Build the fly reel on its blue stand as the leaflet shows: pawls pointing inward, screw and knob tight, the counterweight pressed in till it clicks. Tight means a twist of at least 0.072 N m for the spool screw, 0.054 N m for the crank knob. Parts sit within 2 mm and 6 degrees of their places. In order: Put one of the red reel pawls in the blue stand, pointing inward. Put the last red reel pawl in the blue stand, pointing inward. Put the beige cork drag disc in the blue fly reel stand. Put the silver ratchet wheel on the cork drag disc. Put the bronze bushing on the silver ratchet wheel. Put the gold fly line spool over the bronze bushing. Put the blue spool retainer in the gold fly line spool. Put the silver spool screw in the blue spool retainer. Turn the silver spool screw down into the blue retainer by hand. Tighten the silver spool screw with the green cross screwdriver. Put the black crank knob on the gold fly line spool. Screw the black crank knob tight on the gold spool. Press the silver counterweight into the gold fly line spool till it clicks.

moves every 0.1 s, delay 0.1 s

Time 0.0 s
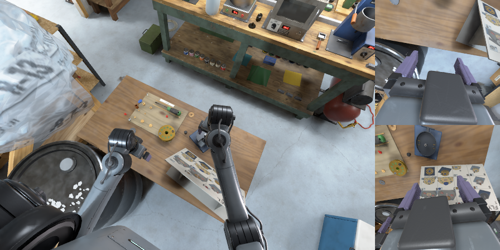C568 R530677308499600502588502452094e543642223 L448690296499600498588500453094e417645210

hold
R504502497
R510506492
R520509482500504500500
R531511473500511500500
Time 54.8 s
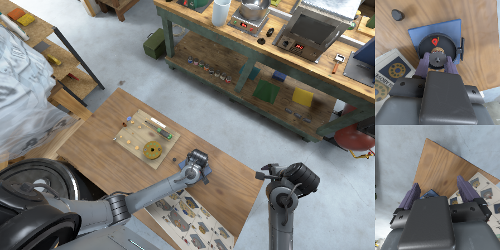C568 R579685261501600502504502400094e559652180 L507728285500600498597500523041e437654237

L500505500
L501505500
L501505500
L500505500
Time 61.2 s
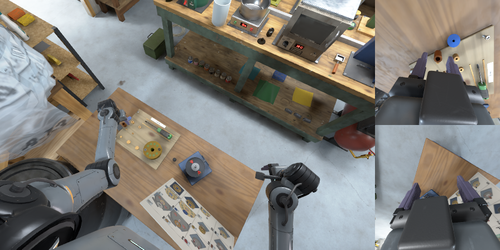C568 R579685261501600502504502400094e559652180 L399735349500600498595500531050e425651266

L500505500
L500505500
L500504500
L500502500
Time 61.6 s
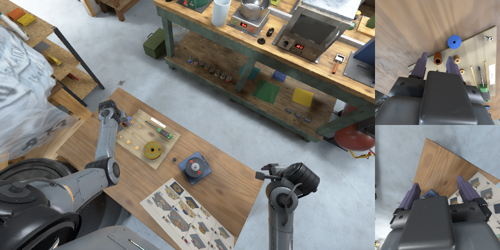C568 R579685261501600502504502400094e559652180 L399737349500600498595500531050e424650267

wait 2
L500500500500500500460
L500500500500500500460
L500500500500500500460
hold
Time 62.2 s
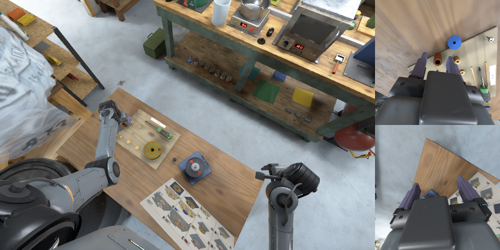C568 R579685261501600502504502400094e559652180 L399738349500600498595500531049e424650267

L500500500500500500466
hold
L500498500
L500491500
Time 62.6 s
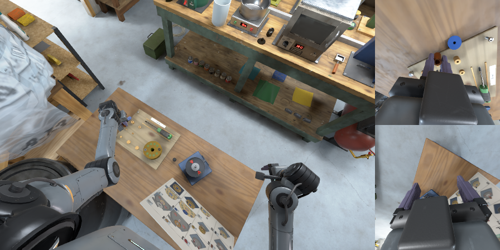C568 R579685261501600502504502400094e559652180 L399738349500600498595500531020e424650267

L503484498
L513479493
L524478486500501500500
L536483480499503500500
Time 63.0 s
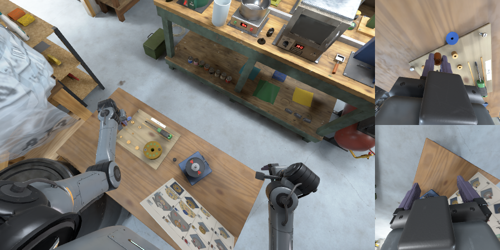C568 R579685261501600502504502400094e559652180 L402731348500600499595500531020e426652263

L542488476499504500500
L544492473500504500500
L543493472500504500500
L542493473500504499500
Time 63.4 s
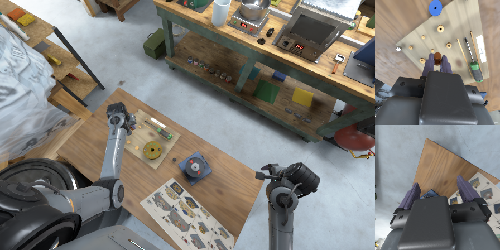C568 R579685261501600502504501400094e559652180 L419725338500600499596501527020e430654248

L543493475500505499500
L544494475499505500500
L544495474499504500500
L543495474500504500500
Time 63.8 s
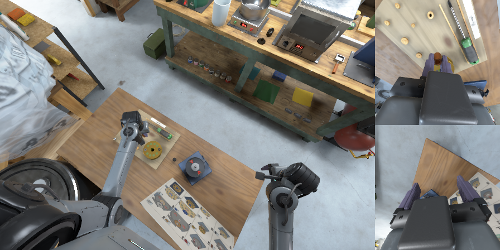C568 R579685261501600501504501400094e559652180 L438722326500600498598501520020e429654237

L544494474500505499500
L544494475500505499500
L545495476500504500500
L544495475499504500500
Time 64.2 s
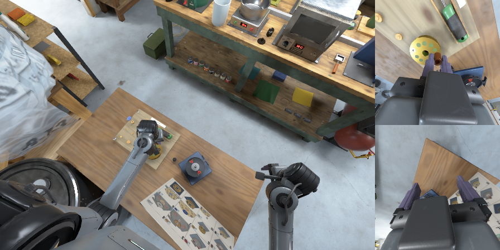C568 R579685261501600501504501400094e559652180 L458719315500600499599500513020e425654231

L543495475499505499500
L544494475500505499500
L545494474500504500500
L544493475500504500500
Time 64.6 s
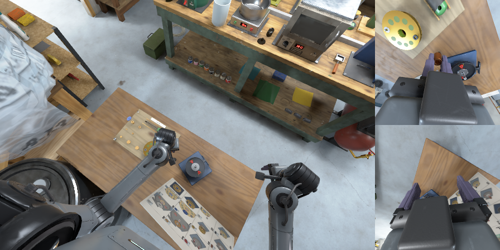C568 R579685261501600502504501400094e559652180 L477717304500600498600500506020e422654233

L545492475500505499500
L544495474499504500500
L540498475499503500500
L532501480
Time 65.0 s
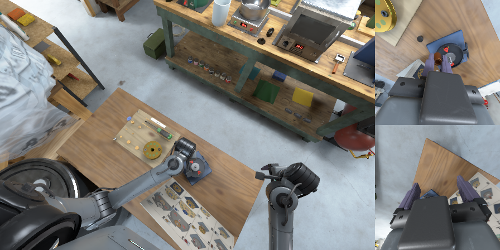C568 R579685261501600502504501400094e559652180 L497715292499600498600501500020e425654240

L522505486500501499500
L512508493
L504508497
L501506499
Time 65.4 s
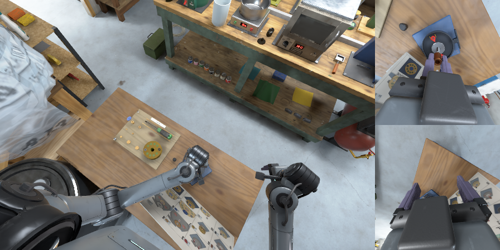C568 R579685261501600502504501400094e559652180 L507717286500600498600500498020e430655242

L500504500
L500502500
hold
hold
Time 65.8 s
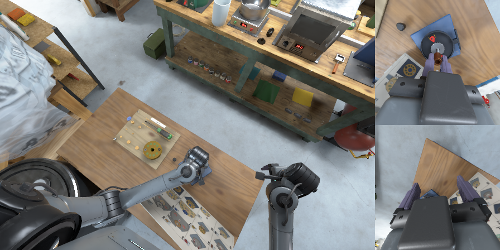C568 R579685261501600502504502400094e559652180 L508719285500600498600500498020e431655241

hold
L500501500
L500502500
L500503499
L500503499
L500503499
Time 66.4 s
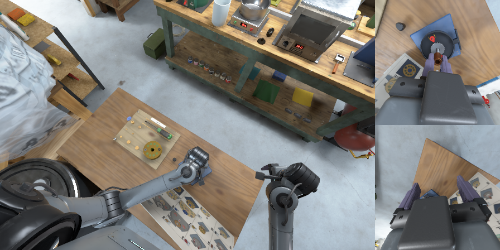C568 R579685261501600502504502400094e559652180 L508719285500600498600500498020e431655240

L500503500
L500503500
L499503500
L500504500
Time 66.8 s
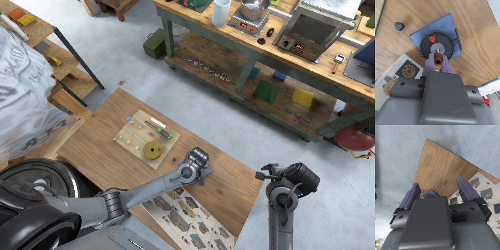C568 R579685261501600502504502400094e559652180 L508721285500600498600500498020e432655240

L500506499
L500505500
L501505500
L501505500
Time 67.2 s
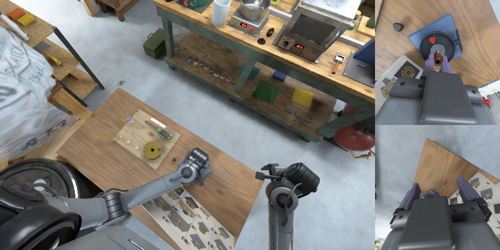C568 R579685261501600502504502400094e559652180 L508723285500600498600500498020e432655239

L501505500
L501505499
L501505499
L501505499
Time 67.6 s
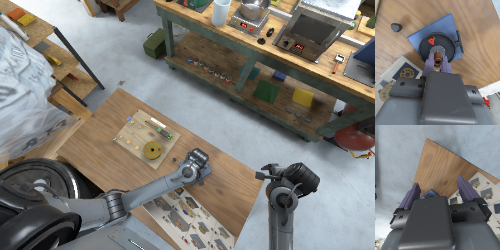C568 R579685261501600502504502400094e559652180 L508725285500600498600500498020e433654238

L501505499
L501505499
L501505500
L501505499
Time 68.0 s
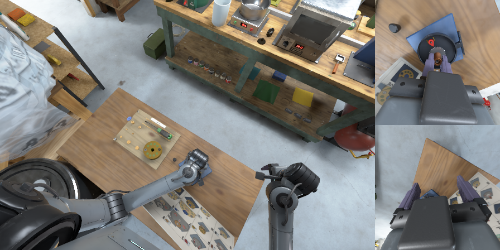C568 R579685261501600502504502400094e559652180 L508727285500600499600500498020e434654238

L501503499
L500500500
hold
hold
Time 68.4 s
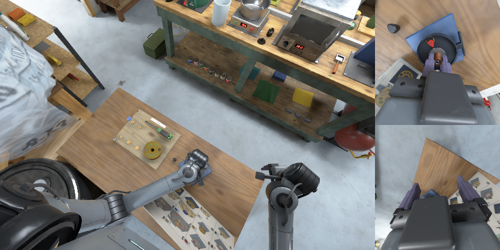C568 R579685261501600502504502400094e559652180 L508728285500600498600500498020e435654238

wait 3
L501500500500500500540
L501500500500500500540
L501500500500500500540
L501500500500500500540
L500500500500500500540
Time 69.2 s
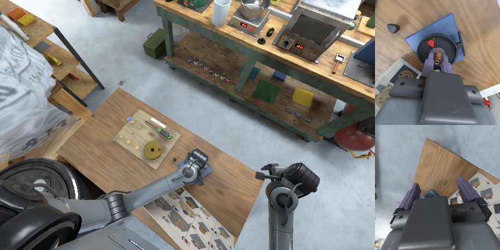C568 R579685261501600502504502400094e559652180 L508728285500600498600500498029e435654238

L500500500500500500540
L500500500500500500536
L500500500
hold
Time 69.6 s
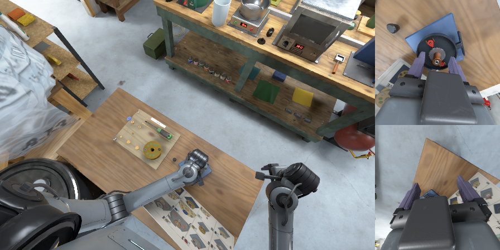C568 R579685261501600502504502400094e559652180 L508728285500600498600500498068e435654238

hold
hold
L500494499
L500485499
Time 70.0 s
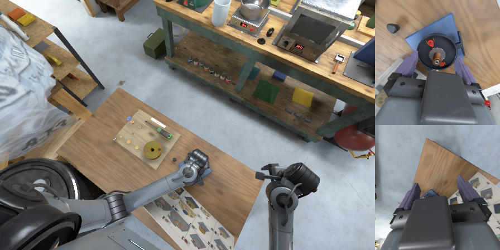C568 R579685261501600502504502400094e559652180 L508728285500600498600500498094e435654238

L495480501
L488480505
L475485510
L462492516
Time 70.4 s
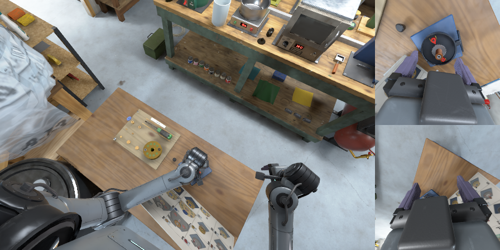C568 R579685261501600502504502400094e559652180 L506721286500600499600500498094e430655239

L454499518500499500500
L453502518
L453504519500499501500
L452505520500499501500
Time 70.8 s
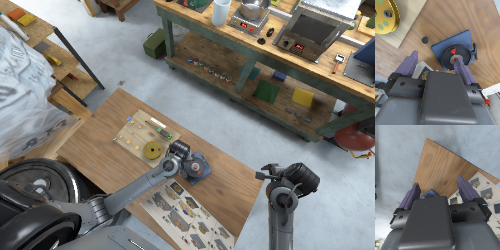C568 R579685261501600502504502400094e559652180 L487719293500600498600500499094e421654233

L452505520
L451505519500499500500
L452506519
L454509519
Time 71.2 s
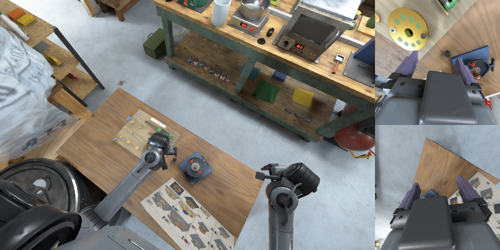C568 R579685261501600502504502400094e559652180 L466721302500600498600500500094e421653225

L463511515500499501500
L474511511
L486511507
L494510504
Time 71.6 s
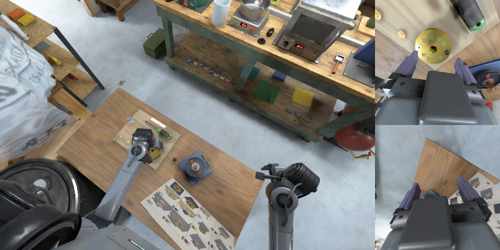C568 R579685261501600502504502400094e559652180 L449726309500600498600500501094e425653223

L499507502
L500504501
L500502500
hold
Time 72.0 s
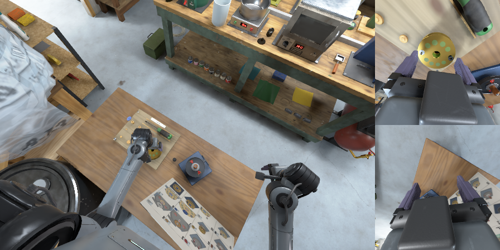C568 R579685261501600502504502400094e559652180 L448729310500600498600500501094e426653224

hold
hold
L500501500
L500503500
L501504500
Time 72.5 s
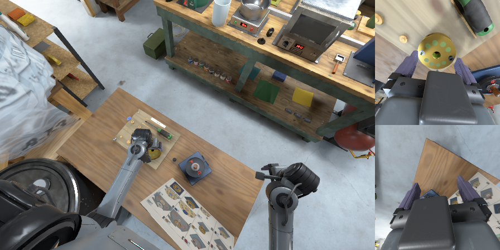C568 R579685261501600502504502400094e559652180 L447729310500600498600501501094e426653224

L501504500
L500504500
L500504500
L500504500
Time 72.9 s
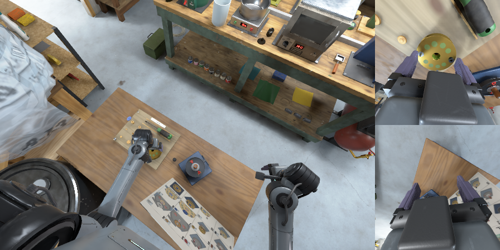C568 R579685261501600502504502400094e559652180 L448731310500600498600500501094e427653224

L500503500
L500502500
hold
hold
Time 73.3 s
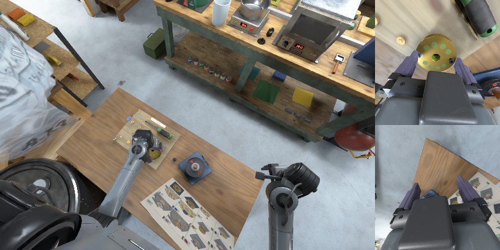C568 R579685261501600502504502400094e559652180 L448732310500600498600500501094e427653224

L500500500500500500460
L500500500500500500460
L500500500500500500460
hold
L500500500500500500460
L500500500500500500490
L500500500500500500490
L501494499500500500490
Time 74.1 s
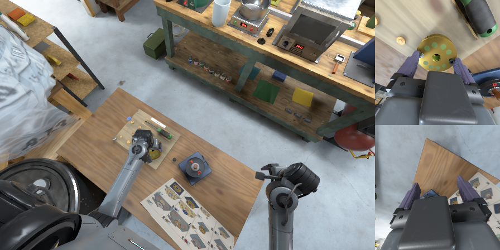C568 R579685261501600502504502400094e559652180 L448732310500600498600500501088e427653224

L503486498500498500500
L510479496501490500500
L520477492500478500500
L529480489500469500500
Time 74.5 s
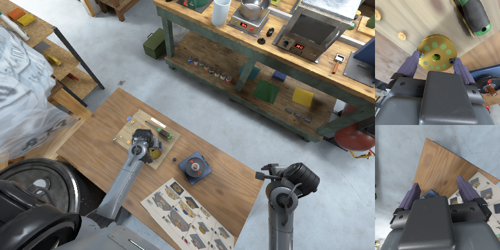C568 R579685261501600502504502400094e559652180 L450727309500600499600500508088e426653223

L533485488500465500500
L534488487500463500500
L534489487500462499500
L534490486500462499500
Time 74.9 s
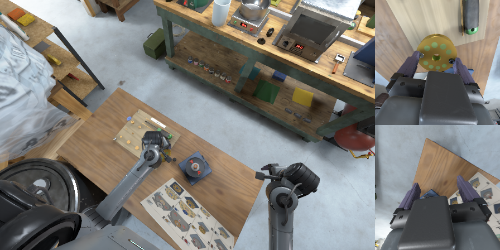C568 R579685261501600502504501400094e559652180 L463720303500600499583500556088e421653227

L535491485499461500500
L535492486499462500500
L536491487500462500500
L536491486500462500500
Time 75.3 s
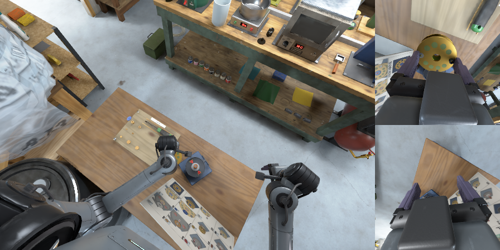C568 R579685261501600502504502400094e559652180 L478716296502600499537500593088e421654237

L534491488500462500500e510500525
L535491488499461500500e512499519
L535492487499462500500e516499514
L533494488500468499500e520499508
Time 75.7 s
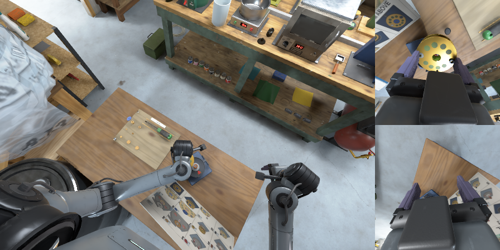C568 R579685261501600502504502400094e559652180 L493712289501600500479500598088e426654249

L529499488500477499500e521499502
L520504491500487500500e517500495
L511506495500495500500e510501490
L503506498
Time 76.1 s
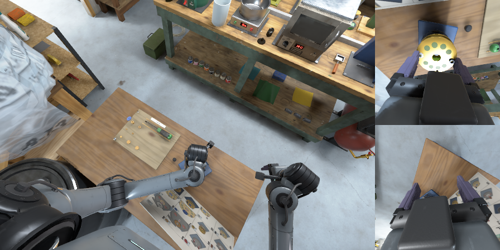C568 R579685261501600501504501400094e559652180 L506712284501600501445500584088e435654250

L500504500
L500502501
hold
hold
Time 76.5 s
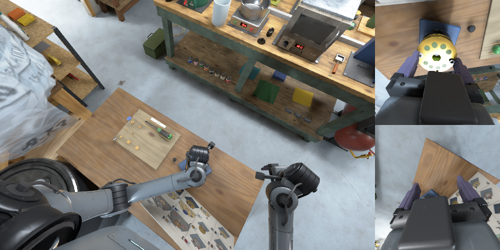C568 R579685261501600502504502400094e559652180 L507714283501600501445500583088e436654247

hold
hold
L500501500
L500502500
L500502500
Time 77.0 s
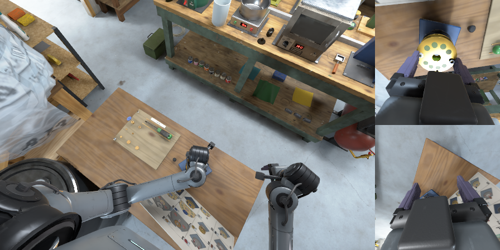C568 R579685261501600502504502400094e559652180 L507714283501600501445500583088e436654246

L500503501
L500503501
L500503500
L500502499
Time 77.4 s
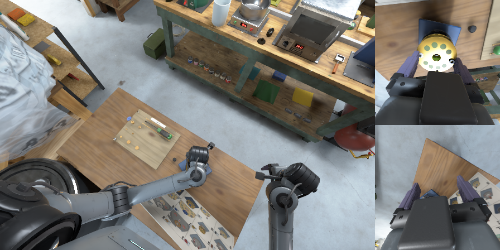C568 R579685261501600502504502400094e559652180 L507715283501600501445500583088e437654245

L500502500
L500503500
L500505500
L500505499
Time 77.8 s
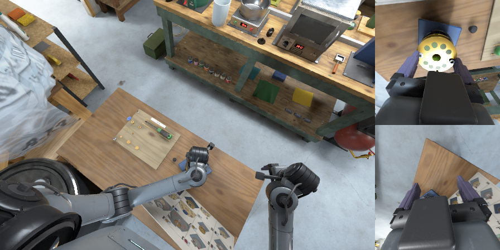C568 R579685261501600502504502400094e559652180 L507717283501600501445500583088e438654243

L500505499
L500505500
L501505500
L500505501
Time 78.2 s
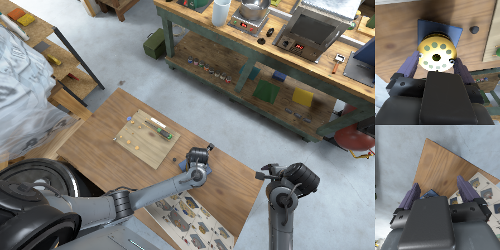C568 R579685261501600502504502400094e559652180 L507719283501600501445500583088e439654241

L500505500
L500505500
L500505500
L500504500
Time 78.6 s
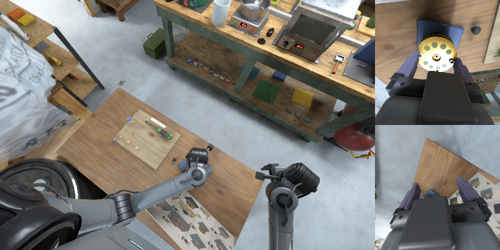C568 R579685261501600502504502400094e559652180 L507722283501600501445500583088e441654238

L500504500
L500504501
hold
L500500500
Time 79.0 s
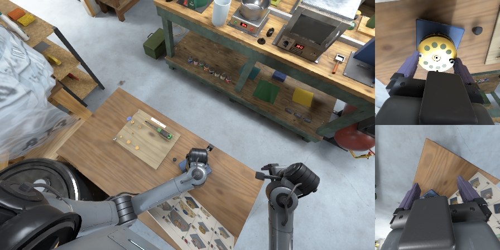C568 R579685261501600502504502400094e559652180 L507723283501600501445500583088e442653236

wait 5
L500500500500500500514
hold
hold
hold
hold
L500493500
